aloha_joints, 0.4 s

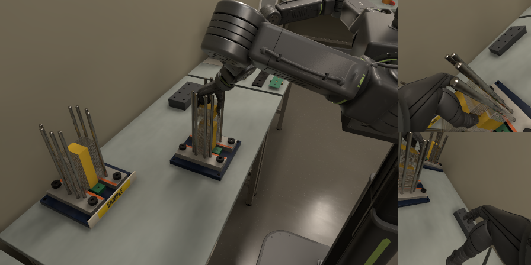R joints 111 77 -118 114 81 -45 17, 503 -309 245, 0 0 -100, 92 40 0, 77, tips 13 -6 105, 20 84 105, 6 83 105, -9 34 55, -18 33 50. L joints 111 15 -126 112 57 -61 109, 503 13 202, 0 1 -100, -100 1 0, 50, tips 13 -9 105, 20 -71 105, 5 -71 105, -9 -36 47, -18 -35 43. Torso joints 844. Base. Camera 215 734 691, 33 -72 -61, -91 -42 1
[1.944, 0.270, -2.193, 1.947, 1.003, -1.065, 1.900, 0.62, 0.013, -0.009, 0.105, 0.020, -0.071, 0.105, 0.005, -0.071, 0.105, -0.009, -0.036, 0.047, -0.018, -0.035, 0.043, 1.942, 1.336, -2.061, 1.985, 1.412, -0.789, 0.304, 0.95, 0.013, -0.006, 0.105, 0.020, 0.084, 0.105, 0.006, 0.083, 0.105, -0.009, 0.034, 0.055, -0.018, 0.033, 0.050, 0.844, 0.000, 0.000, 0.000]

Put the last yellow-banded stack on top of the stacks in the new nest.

[1.885, 0.258, -2.213, 1.931, 0.934, -1.065, 1.939, 0.44, 0.014, -0.029, 0.101, 0.020, -0.060, 0.105, 0.005, -0.060, 0.103, -0.009, -0.036, 0.047, -0.018, -0.035, 0.043, 1.942, 1.337, -2.062, 1.986, 1.412, -0.789, 0.304, 0.95, 0.013, -0.006, 0.105, 0.020, 0.083, 0.105, 0.005, 0.083, 0.105, -0.009, 0.034, 0.055, -0.018, 0.033, 0.050, 0.844, 0.000, 0.000, 0.000]
